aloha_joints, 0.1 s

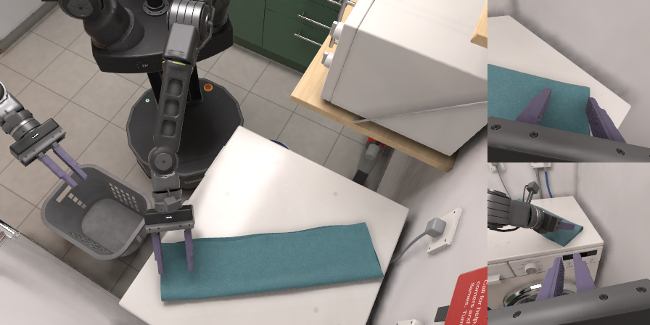R joints 91 36 77 117 12 16 86, 592 -277 1012, 73 49 -47, 63 -76 17, 18. L joints -31 78 -18 50 109 -16 79, 829 -101 903, 83 -12 -55, -15 -99 0, 60. Torso joints 551. Camera 1028 4 1810, -42 13 -90, 27 96 1
[-0.536, 1.364, -0.308, 0.876, 1.901, -0.272, 1.381, 0.54, 1.588, 0.623, 1.348, 2.040, 0.207, 0.288, 1.498, 0.16, 0.551]

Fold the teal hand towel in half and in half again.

[-0.524, 1.378, -0.280, 0.849, 1.909, -0.283, 1.343, 0.54, 1.590, 0.640, 1.346, 2.028, 0.210, 0.309, 1.494, 0.16, 0.551]
